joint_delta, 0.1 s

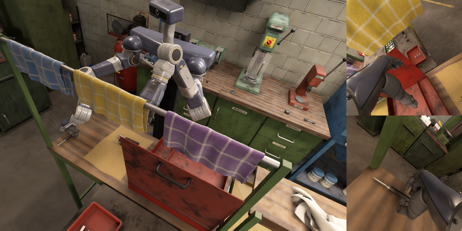R joints 26 73 -87 62 43 -106 124, 577 -272 13, 0 0 -100, 0 -100 0, 12, tips 18 28 106, 18 66 108, 7 43 74, -10 40 66, -21 39 59. L joints 24 98 -34 74 50 -116 28, 562 189 400, 0 0 -100, -100 0 0, 96, tips 15 12 123, 21 -106 124, 4 -106 125, -13 -107 122, -28 -104 102. Torso joints 554. Base. Camera 1013 450 873, -71 -24 -66, -44 89 15

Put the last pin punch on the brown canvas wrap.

R498489496492492512503500t500500500i500500500m500500500r500501499l500500500 L500499500501500500500500 B500500500
